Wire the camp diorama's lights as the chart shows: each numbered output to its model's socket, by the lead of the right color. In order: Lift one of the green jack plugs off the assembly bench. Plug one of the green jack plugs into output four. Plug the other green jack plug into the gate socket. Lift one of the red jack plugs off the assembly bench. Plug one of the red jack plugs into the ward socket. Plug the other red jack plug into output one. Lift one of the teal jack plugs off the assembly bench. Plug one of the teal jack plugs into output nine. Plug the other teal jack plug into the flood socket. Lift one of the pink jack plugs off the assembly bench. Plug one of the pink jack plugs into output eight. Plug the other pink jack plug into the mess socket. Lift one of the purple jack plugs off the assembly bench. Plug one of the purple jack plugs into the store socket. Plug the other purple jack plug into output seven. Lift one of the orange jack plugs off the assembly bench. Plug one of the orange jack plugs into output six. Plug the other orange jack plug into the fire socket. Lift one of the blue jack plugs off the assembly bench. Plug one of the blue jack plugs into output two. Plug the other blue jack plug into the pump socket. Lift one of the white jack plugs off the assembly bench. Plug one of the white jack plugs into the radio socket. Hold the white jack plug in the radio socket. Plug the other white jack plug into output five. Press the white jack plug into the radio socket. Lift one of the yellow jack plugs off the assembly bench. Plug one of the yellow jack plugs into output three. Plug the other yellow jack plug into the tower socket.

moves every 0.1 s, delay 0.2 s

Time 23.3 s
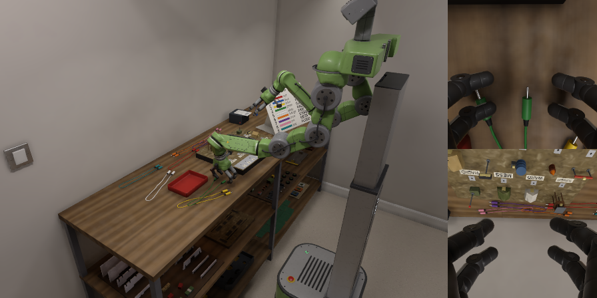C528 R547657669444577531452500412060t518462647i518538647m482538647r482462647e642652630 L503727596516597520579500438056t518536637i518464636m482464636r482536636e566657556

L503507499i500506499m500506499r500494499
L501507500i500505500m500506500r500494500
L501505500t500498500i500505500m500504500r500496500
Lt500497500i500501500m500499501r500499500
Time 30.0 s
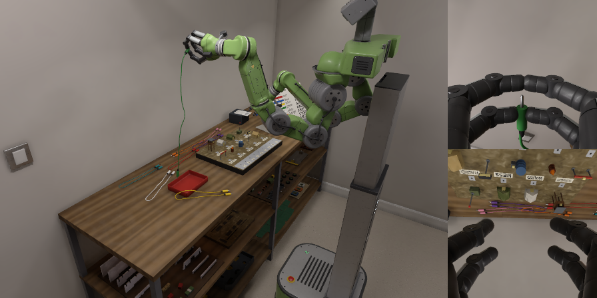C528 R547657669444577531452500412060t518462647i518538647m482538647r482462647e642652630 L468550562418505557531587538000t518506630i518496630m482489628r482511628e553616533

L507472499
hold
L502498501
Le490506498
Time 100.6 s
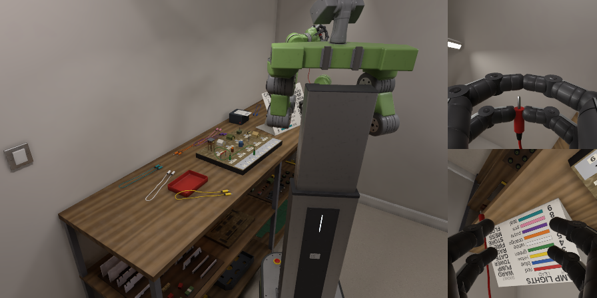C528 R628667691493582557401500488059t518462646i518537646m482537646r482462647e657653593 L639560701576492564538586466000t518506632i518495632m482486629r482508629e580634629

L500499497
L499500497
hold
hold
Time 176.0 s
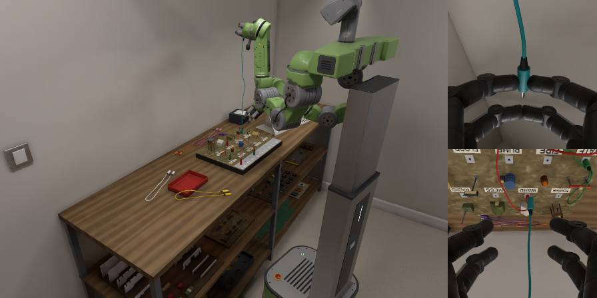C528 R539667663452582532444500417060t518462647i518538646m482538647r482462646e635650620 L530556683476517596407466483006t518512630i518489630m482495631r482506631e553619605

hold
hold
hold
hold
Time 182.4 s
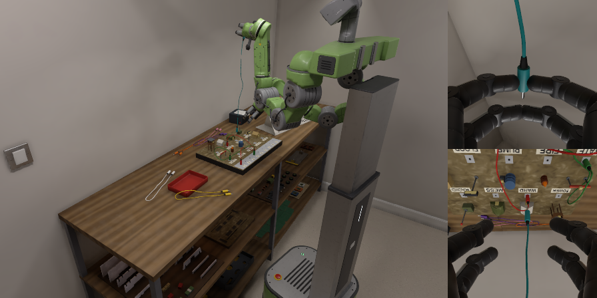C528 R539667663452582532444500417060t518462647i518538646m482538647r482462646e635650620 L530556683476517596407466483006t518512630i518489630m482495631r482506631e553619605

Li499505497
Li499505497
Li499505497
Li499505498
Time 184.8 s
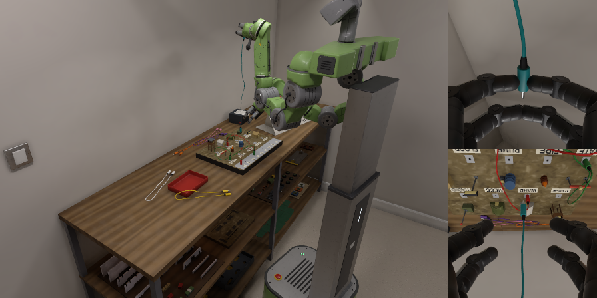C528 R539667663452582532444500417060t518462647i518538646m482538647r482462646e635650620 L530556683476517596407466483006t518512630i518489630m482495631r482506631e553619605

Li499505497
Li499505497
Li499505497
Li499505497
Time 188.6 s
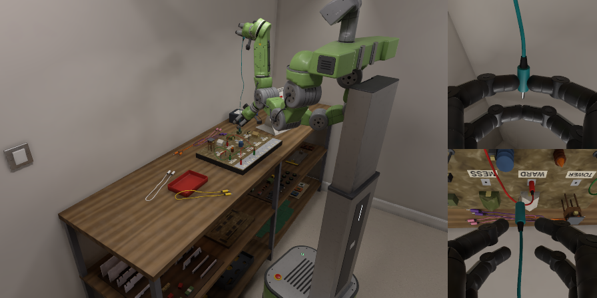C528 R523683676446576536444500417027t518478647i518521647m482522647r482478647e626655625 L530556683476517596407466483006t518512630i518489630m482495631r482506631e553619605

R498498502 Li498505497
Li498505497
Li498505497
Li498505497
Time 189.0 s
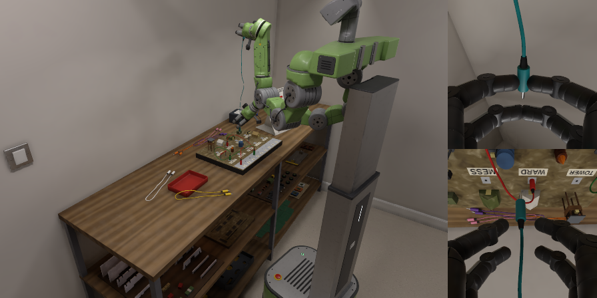C528 R523682676446576536444500417027t518478647i518521647m482522647r482478647e625654625 L530556683476517596407466483006t518512630i518489630m482495631r482506631e553619605

Li498505497
Rt500506500i500495500m500495500r500505500 Li498505497
R501500498 Li498505497
R502500498t500506500i500495500m500495500r500505500 Li498505497
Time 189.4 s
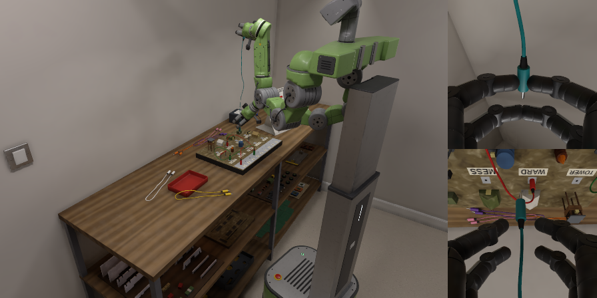C528 R523682676446576536444500417027t518478647i518521647m482522647r482478647e625654625 L530556683476517596407466483006t518512630i518489630m482495631r482506631e553619605

Rt500506500i500494500m500495500r500505500 Li498505497
Rt500506500i500495500m500495500r500505500 Li498505497
Rt500506500i500494500m500495500r500505500 Li498505497
Rt500506500i500494500m500495500r500505500 Li498505497
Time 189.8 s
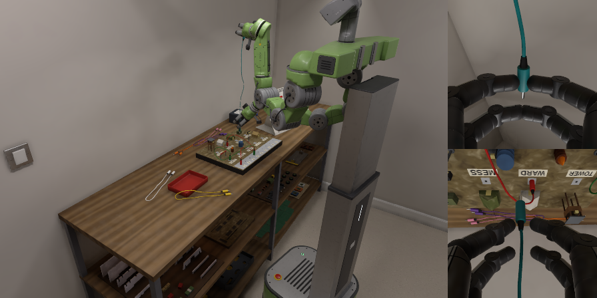C528 R523682676446576536444500417012t518486647i518515647m482516647r482484647e625654625 L530556683476517596407466483006t518512630i518489630m482495631r482506631e553619605

Rt500506500i500494500m500495500r500505500 Li498505497
Rt500501499i500499499m500495500r500505500 Li498505497
Rm500495500r500505500 Li498505497
Ri500499499m500495500r500505500 Li498505497
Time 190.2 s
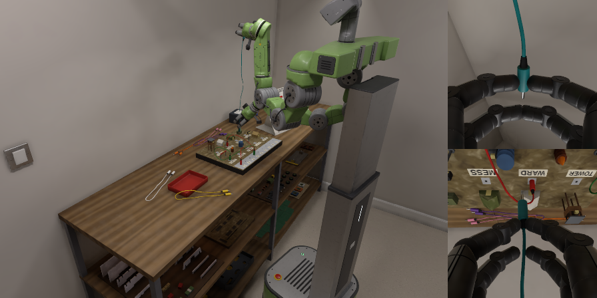C528 R523682676446576536444500417003t518492648i518511648m482510647r482490647e625654625 L530556683476517596407466483006t518512630i518489630m482495631r482506631e553619605

Rm500495500r500505500 Li498505497
Ri500499500m500494500r500506500 Li498505497
Rt500502499i500497499m500497498r500504498 Li498505497
Rt500505498i500492497m500492496r500508496 Li498505497
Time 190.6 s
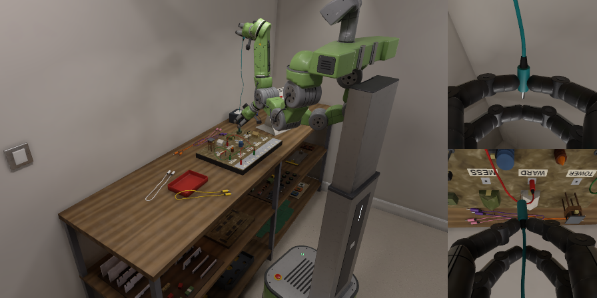C528 R523682676446576536444500417005t518491647i518512647m482507648r482493648e625654625 L530556683476517596407466483006t518512630i518489630m482495631r482506631e553619605

R509499502501501500500t500508496i500487494m500487492r500513492 L500511501497500499500i498505497
R524500506502503501500t500509496i500486494m500485493r500515493 L499532504492500498500i498505497
R535499509501504502500m500485493r500514493 L499546508489501496500i498505497
R539496511500506502500 L500550510487501495500i498505497
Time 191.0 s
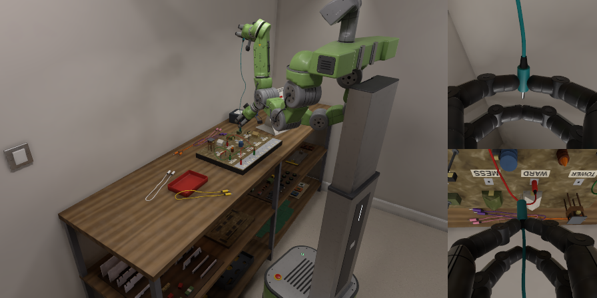C528 R525682677447576537443500418002t518492646i518510646m482506647r482495647e626655625 L529560684476521595407467484006t518512630i518489630m482495631r482506631e553619605

R539493512500508502500m500486493 L498551511486500494500i498505497
R538493512499509502500 L497551513486500494500i498505497
R537493513498509502500 L496551513486501493500i498505497
R536496514498510501500 L496550513485501492500i498505497
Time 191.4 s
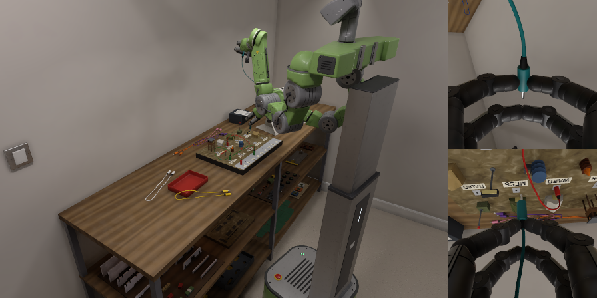C528 R542680682448574542436498423001t518492646i518510646m482506647r482495647e638657621 L528582689479540589405472491006t518512630i518489630m482495631r482506631e555626602

R535500515498510500500 L495550512485500492500i498505497
R535504516498509500500 L496550512485500492500t500496498i498506497
R535507516498509500500 L497551511485500492500i498505497
R535511515498509499500 L498551510485500491500i498506497
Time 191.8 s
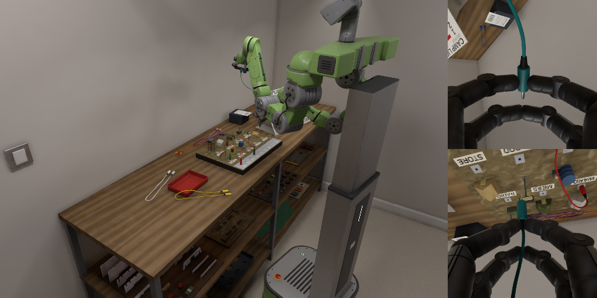C528 R557680689453575546426495433001t518492646i518510646m482506647r482495647e646657618 L526605695486561578402482497006t518512630i518489630m482495631r482506631e554628602

R533515515499509497500 L499551508485499491500i498505498
R532519515499508497500 L498552506484499491500i498507497m500510495r500491496
R527523512499507497500 L498553503484500490500t500495497i498508496m500511494r500490495
R521529508499505498500e502502498 L499553500485500490500t500494497i498509495m500512493r500488494e492501509
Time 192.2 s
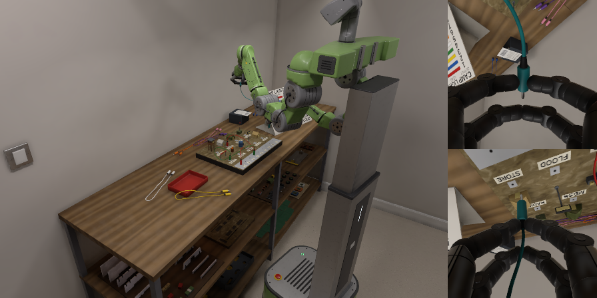C528 R572685696460577550418495443001t518492646i518510646m482506647r482495647e651657614 L526628699495578562400495499006t518511630i518489630m482495631r482506631e553628604

R513531504500503498500e503508496 L500553498486500490500t500493496i498510494m500514492r500487492e496502506
R506528501e501506498 L500552495486499490500t500494496i498509494m500512492r500489493e492500508
R501522499 L500551492486500490500t500495497i498508496m500511494r500490494
R501517498 L500551489487500490500t500494496i498509494m500512492r500489493
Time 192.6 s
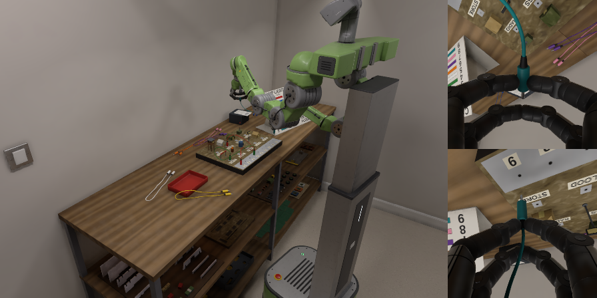C528 R580698700465579551415496448001t518492646i518510646m482506647r482495647e653660612 L526652699508590543401510498006t518511630i518489630m482495632r482505631e551627608

R500510498 L500540489491500493500t500493496i498510494m500513492r500487492
L500518493496500497500t500492495i498512493m500515490r500486491
Li498512493
R501499498 Lt500494497i498509495m500512493r500489494
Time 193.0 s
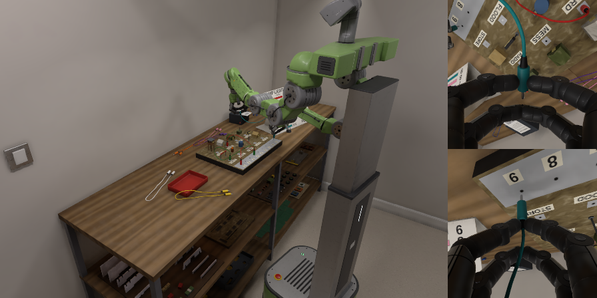C528 R580704700466579551414497448001t518492646i518510646m482506647r482495647e654661611 L526671695520594528402522496006t518511630i518489630m482495632r482505631e548628610

Lt500497498i498506497m500508495r500492496
L501499499i498506497
Li498505497
R499499500 L499500498i498505497m500509495
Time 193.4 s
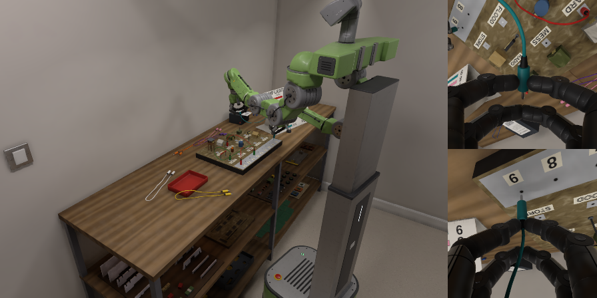C528 R580704700466579552414496448001t518492646i518510646m482506647r482495647e654661611 L526671695520594527402522496006t518511630i518489630m482495632r482506631e547628610

Li498505497
Li498505497
Li498505497
Li498505497
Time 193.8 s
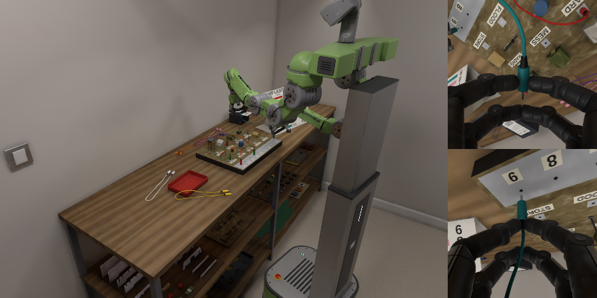C528 R580704700466579551414496448001t518492646i518510646m482506647r482495647e654661611 L525672695520594527402522496006t518512630i518489630m482495632r482506632e547628610

Li498505497
R500500498499498499500 Li498505497
R500500498498497497500 Li498505497
R500501498 Li498505497
R500503499 Li498505497
R499505501 Li498505497
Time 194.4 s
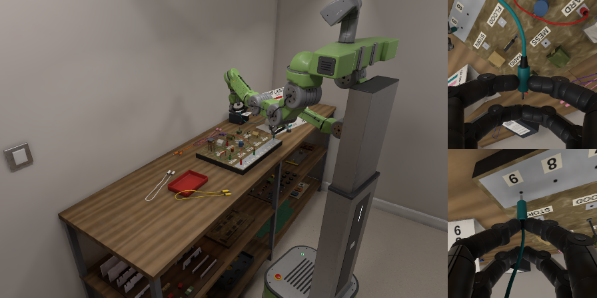C528 R580705700466580550416497446001t518492646i518510646m482506647r482495647e653661612 L526672695520594527402522496006t518512630i518489630m482495632r482506632e547628610

R498504502 Li498505497
R499504501 Li498505497
R500505499 Li498505497
Li498505497
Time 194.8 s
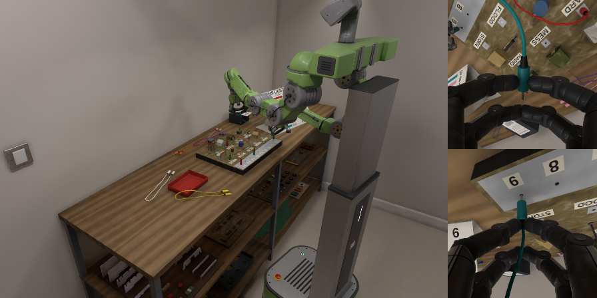C528 R579706700466580549416498446001t518492646i518510646m482506647r482495647e652661613 L526672695520594527402522496006t518512630i518489630m482495632r482506632e547628610

R501501499 Li498505497
Li498505497
Li498505497
Li498505497
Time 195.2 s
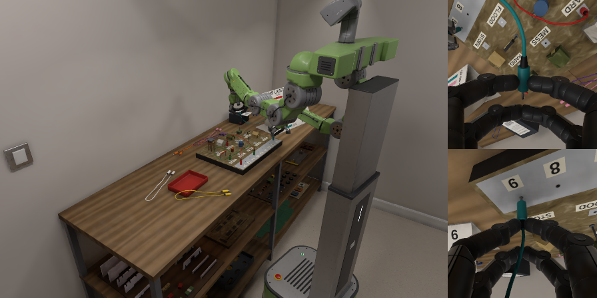C528 R579708701466580549416498446001t518492646i518510646m482506647r482495647e652661613 L526672695520594527402522496006t518512630i518489630m482495632r482506632e547628610

R500502499 Li498505497
R500504499 Li498505497
R500507499 Li498505497
R500508499 Li498505497
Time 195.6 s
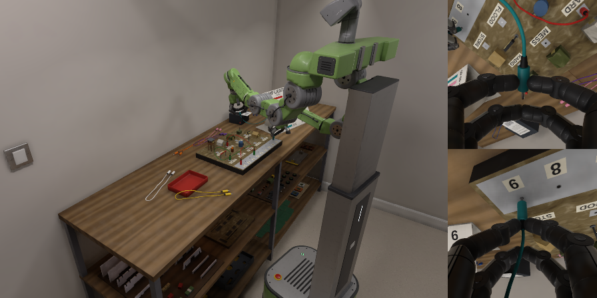C528 R579708701466580549416498446001t518492646i518510646m482506647r482495647e652661613 L525672695520594527402522496006t518512630i518489630m482495632r482506632e547628610

R500508499 Li498505497
R501509499 Li498505497
R501509499 Li498505497
Li498505497
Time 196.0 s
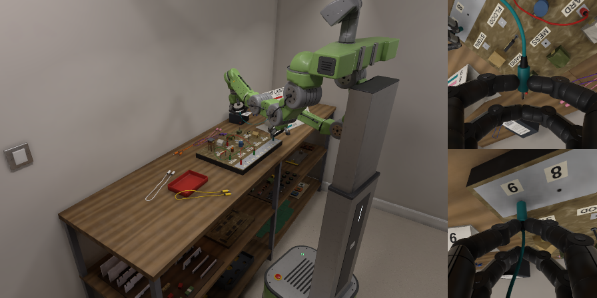C528 R579710701466580549416498446001t518492646i518509646m482506647r482495647e652662613 L526671695520594527402522496006t518512630i518489630m482495632r482506632e547628610

Li498505497
Li498505497
Li498505497
Ri500488495 Li498505497
R501503499t501498499i500498498m500498497r500502497 Li498505497
R501501498t501480502i500518502m500520501r500480501 Li498505497
R502499497t501471501i500532501m500535500r500466500 Li498505497
R503495496t500471501i500534501m500535501r500465501 Li497505497
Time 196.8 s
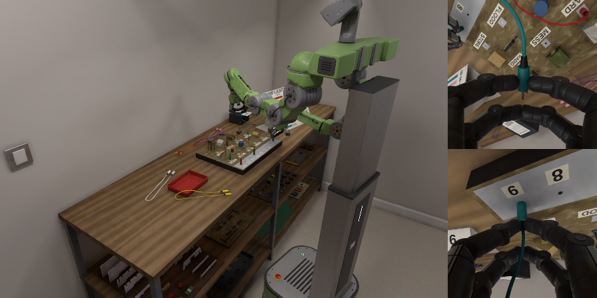C528 R579711701466580549416498446002t518492646i518510646m482506647r482494647e652662613 L526671695520594527402522496006t518512630i518489630m482495632r482506632e547628610

R504491493t500481499i500521499 Li497505497
R506490490r500489499 Li497505497
R509490487 Li497505497
R510488485 Li497505497
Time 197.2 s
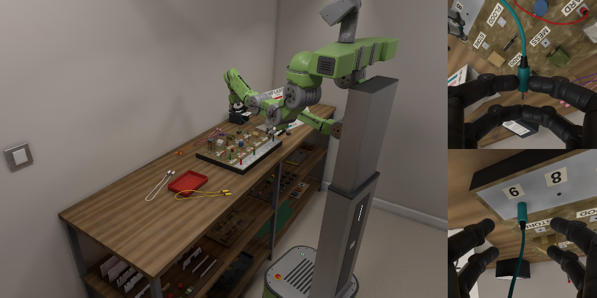C528 R580709699466580549416498446064t518460647i518541647m482539647r482461647e653662612 L525672695520594527402522496006t518512630i518489630m482495632r482506632e547628610

R510485485 Li497505497
R509480486 Li497505497
R507471488 Li497505497
R504462491500499500500 Li497505497
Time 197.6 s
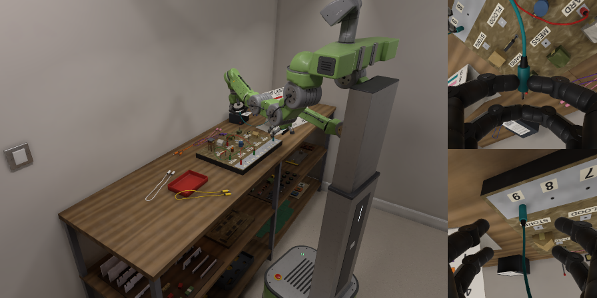C528 R584704694466580549416498446070t518457647i518543646m482543647r482457647e658660607 L526671695520594527402522496006t518512630i518489630m482495632r482506632e547628610

R497461496504496499500 Li497505497
R491464501508494498500 Li497505497
R487472507513491496500 Li497505497
R486480512517488493500 Li497505497
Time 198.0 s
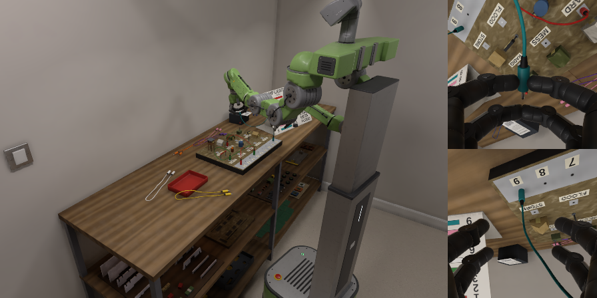C528 R585690690465579550417499444070t518457646i518543646m482543647r482457647e660656605 L526671695520594527402522496006t518512630i518489630m482495632r482506632e547628610

R490488516519489490500 Li497505497
R497494519519491488500 Li497505497
R506502520518493485500 Li497505497
R512506520516495482500 Li497505497
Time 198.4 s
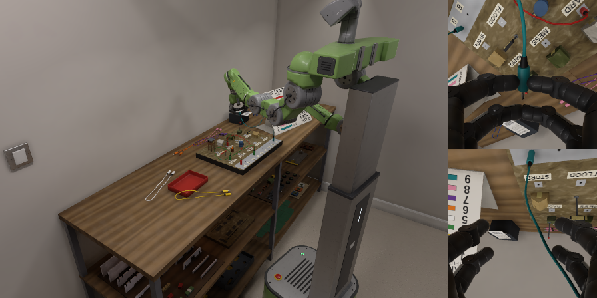C528 R580681696464570562428521434070t518457646i518543646m482543647r482457647e658657608 L525672695520594527402522496006t518512630i518489630m482495632r482506632e547628610

R513507518515496480500 Li497505497
R511509515514495479500 Li497505497
R507508511513494480500 Li497505497
R502506507512492480500 Li497505497
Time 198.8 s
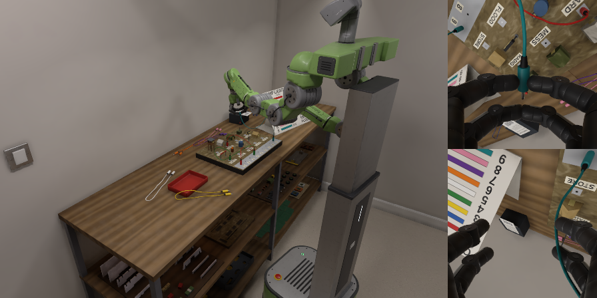C528 R584682705475561575443554437070t518457646i518543646m482543647r482457647e657660609 L526672695520594527402522496006t518512630i518489630m482495632r482506632e547628610

R495503503512491481500 Li497505497
R489501500513489482500 Li497505497
R484498497513488482500 Li497505497
R479496494513487483500 Li497505497
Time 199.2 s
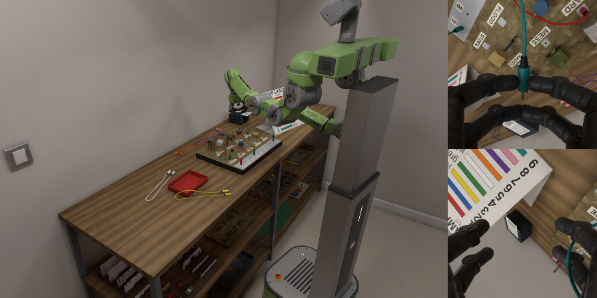C528 R585685710482553583470578444070t518457646i518543646m482543647r482457647e656662610 L525672695520594527402522496006t518512630i518489630m482495632r482506632e547628610

R473492491514487485500 Li497505497
R469492488514486485500 Li497505497
R465489484514485486500 Li497505497
R462488481514485487500 Li497505497
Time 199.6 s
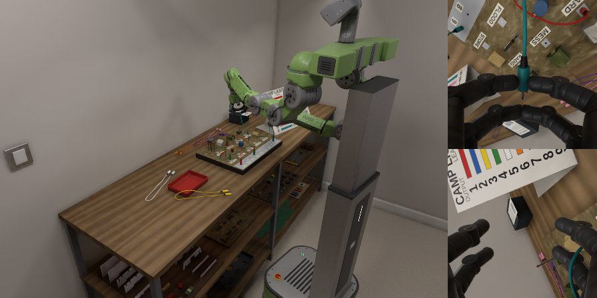C528 R576683708478540589501591459070t518457646i518543646m482543647r482457647e655664612 L526672695520594527402522496006t518512630i518489630m482495632r482506632e547628610

R461487477515485487500 Li497505497
R460486473515485488500 Li497505497
R460485470515485490500 Li497505497
R461485468514486491500 Li497505497
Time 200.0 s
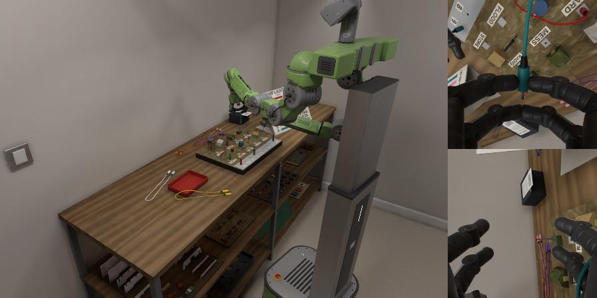C528 R559678700466527590528594482070t518457646i518543646m482543647r482457647e652665614 L525672695520594527402522496006t518512630i518489630m482495632r482506632e547628610

R462485467514486492500 Li497505497
R464484467513486493500 Lt501495497i497505497r500492495
R477489480508492496500r500491501 L503502498500500500500t501494496i497506496m500511493r500490494
R488495489t499488501r500497500 Lt500492496i500506496m500512493
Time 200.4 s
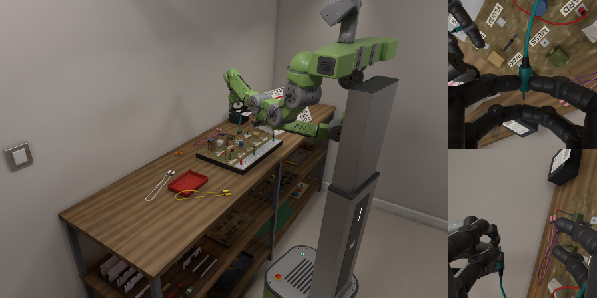C528 R542672687450514586542590510070t518457646i518543646m482543647r482465646e648666615 L525671695520594528403522496006t518513631i518490630m482495632r482506632e547627610

R497497499501499499500t498483502r500499500 Li500508494m500513492r500488492
Rt499489501 Lt499493496i500511493m500514490r500487491
Rt499491501 Lt500492496i500512492m500515490r500486491
hold
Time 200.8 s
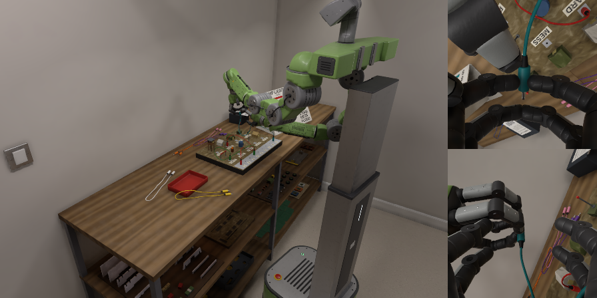C528 R536669681445509583545587520067t519460646i518543646m482543647r482457647e646666616 L526671695521594527403523496006t519512631i518490631m482495632r482506631e547628610

R500498500
Rt501497500
hold
Rt501495500i500499500
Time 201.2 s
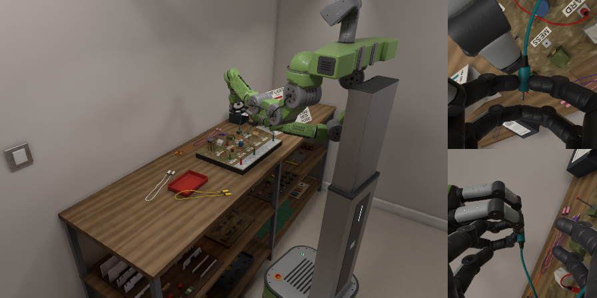C528 R536669682445510583545587520072t517455647i518543646m482543647r482457647e646666616 L526671695520594527403522495006t519512631i518490630m482495631r482505631e547628610

R498500500500498500500t501503500i500494500m500494500r500506500
R493502500502496500500t501509500i500488500m500488500r500512500
R489505500502496499500t500510500i500488500m500488500r500512500
R487507500501497499500t500512500i500488500m500488500r500512500 Lt500494496i500510493m500513492r500488492
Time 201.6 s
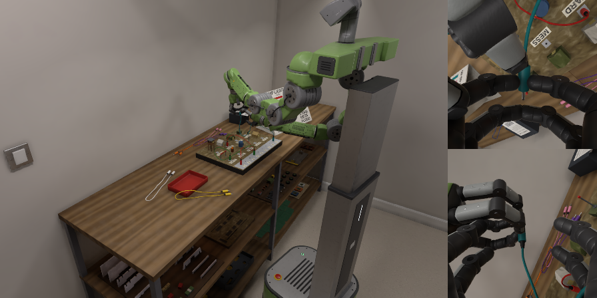C528 R535669682443509582545587521069t518456647i518541646m482541647r482459647e646666616 L526672695520594527403522495006t519512631i518490630m482495631r482505631e547627610

R487508499501498499500t500512500i500488500m500488500r500512500 Lt500496497i500507495m500510494r500491495
R486507498t500513500i500490500m500493500r500511500 Lt500497498i500506496m500508495r500492496
R486508497t500506500i500495500m500494500r500505500
R487507498t500506500i500497500m500496500r500504500
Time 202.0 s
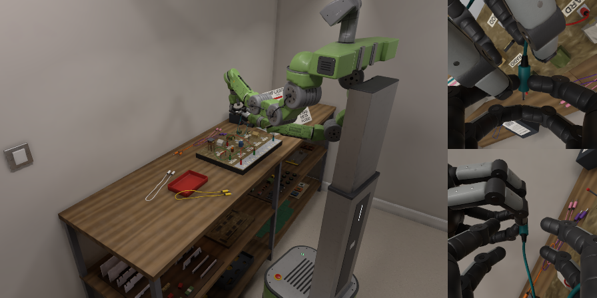C528 R529672682440508580545586525039t518471647i518526646m482526647r482474647e643666616 L526672695520594527403522496006t519512631i518490630m482495632r482506631e547628610

R492505499t500504499i500495499m500493499r500505499 Lm500509495
R497501499t500508498i500490497m500489497r500510497
Rt500501500i500499500m500499500r500501500
Rr500497501
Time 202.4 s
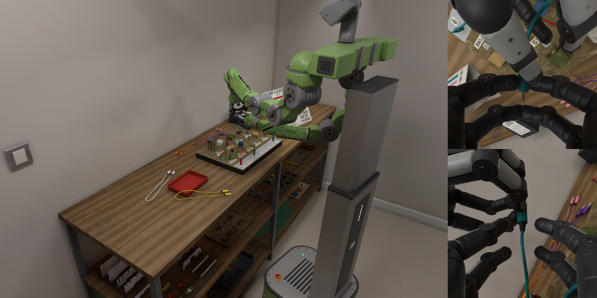C528 R524675682440508580545586525025t518479647i518520646m482520647r482480646e637667617 L526672695520594528403522496006t519512631i518490630m482495632r482506631e547628610

Ri500505502m500506502
Rm500504501
R500500499m500503500 L500499499
R501501498
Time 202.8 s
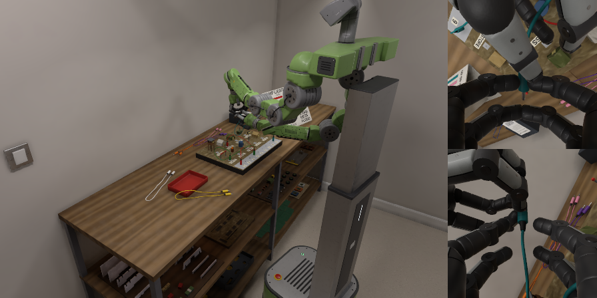C528 R524675682440508580545586525025t518479647i518520646m482521647r482480647e637667617 L526672695520594528403522496006t519512631i518490630m482495632r482506631e547628610

Rm500500499
R501500498m500499500
Rm500498500
hold
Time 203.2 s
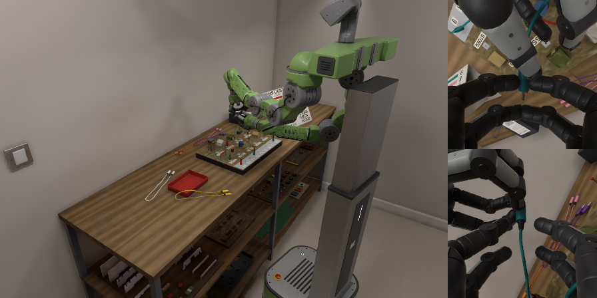C528 R524675681440508580545586525026t518479647i518521647m482522647r482479647e638667617 L525672695520594528403522496006t519512631i518490630m482495632r482506631e547628610

R501500499
Rt500504500i500496500m500497500r500504500
Rt500506500i500495500m500495500r500505500
Ri500495500m500495500r500505500
Rt500506500i500495500m500495500r500505500
Rt500506500i500495500m500495500r500505500
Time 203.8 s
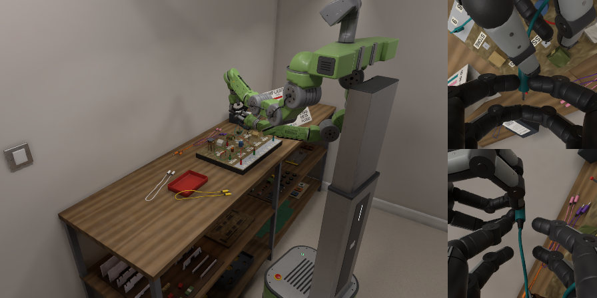C528 R524676681440508580545586525018t518483647i518517647m482518647r482482647e638667617 L525672695520594528403522496006t519512631i518490630m482495632r482506631e547628610

Rt500506500i500495500m500495500r500505500
Rt500506500i500495500m500495500r500505500
Rt500500499i500495500m500495500r500505500
Ri500495500m500494500r500505500
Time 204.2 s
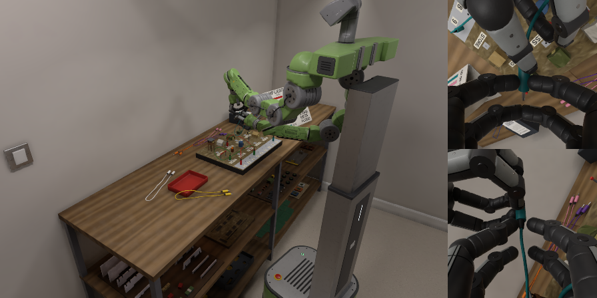C528 R524676681440508580545586525006t518489647i518512647m482513647r482488647e638667617 L526672695520594528403522496006t519512631i518490630m482495632r482506631e547628610

Ri500499500m500494500r500506500
Rm500494500r500506500
Rm500494499r500506499
Rm500493499r500506499
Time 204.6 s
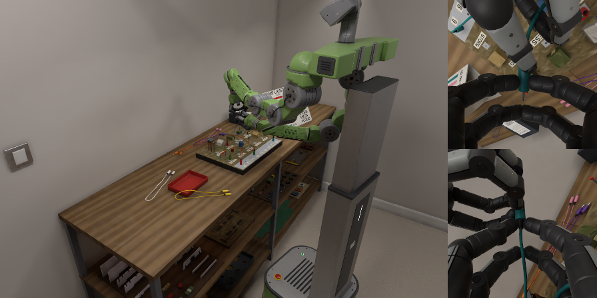C528 R524676681440508580545586525005t518488646i518509647m482508647r482493647e638667617 L525672695520594528403522496006t519512631i518490630m482495632r482506631e547628610

Rt500502499i500495498m500494497r500506497
Rt500506498i500489496m500489495r500511495
Rt500509497i500485494m500484492r500516492
Ri500486494m500484492r500516492
Rm500502500r500498500
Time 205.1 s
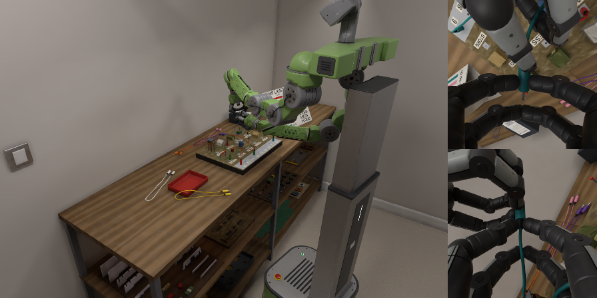C528 R524676681440508580545586525002t518489646i518508646m482506648r482495647e638667617 L525672695520594527403522496006t519512631i518490630m482495632r482506631e547628610

hold
Rt500508496m500503500
Rm500503500r500497500
hold
Rm500503500
Rr500497500
hold
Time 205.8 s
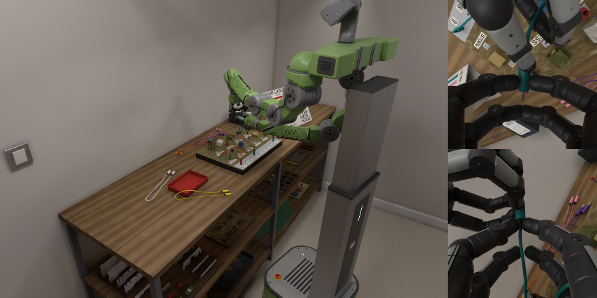C528 R524676681440508580545586525001t518490646i518507646m482511648r482491647e638667617 L525672695520594527403522496006t519512631i518490630m482495632r482506631e547628610

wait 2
Lt500498499i500504498m500506497r500494497
L501498499t500499499i500501499m500502499r500498499
Lt500501500i500499500m500499500r500501500
L501497498t500502500i500498500m500499500r500501500
L500493497t500503500i500498500m500498499r500502499
